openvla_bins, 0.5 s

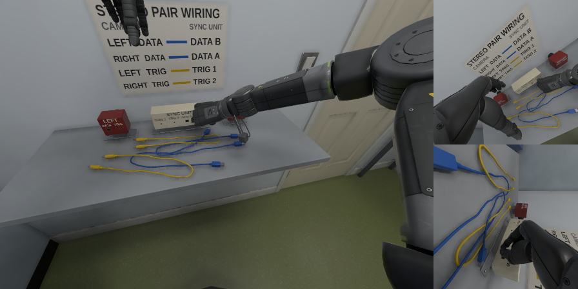R -62 -82 607, -27 4 96, -94 19 -27, 0, tips 15 42 124, 17 51 125, 6 43 72, -10 40 64, -21 39 58. L -143 -204 285, -2 76 65, 25 64 -73, 96, tips 15 12 123, 21 -106 124, 4 -106 125, -13 -107 122, -28 -104 102. Base. Camera 395, 2 -75 -66

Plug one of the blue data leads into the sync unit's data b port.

131 158 126 128 138 134 0 127 124 130 127 132 130 128 128 124 128 128 124 128 129 125 128 128 128 128 128 128 255 128 128 128 128 128 128 128 128 128 128 128 128 128 128 128 128 128 128
